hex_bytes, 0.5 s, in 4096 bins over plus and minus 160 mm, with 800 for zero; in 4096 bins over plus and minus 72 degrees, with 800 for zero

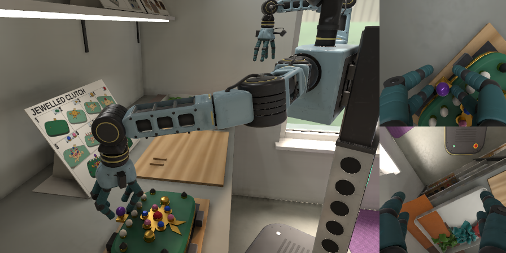R 362 149 1308, 0 100 0, -62 0 -78, 112, tips 19 -66 131, 19 66 131, -19 66 131, -19 -66 131. L -172 407 521, -7 99 12, 84 0 54, 28, tips 19 22 131, 19 -22 131, -19 -23 131, -19 21 130. Base. Camera 476, 0 36 93, 100 0 0

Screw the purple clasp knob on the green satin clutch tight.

8008008008008008000008008008008008008008008008008008008007AE7507D78E27FB223BF08008008008008008008008008008007F2805800800800
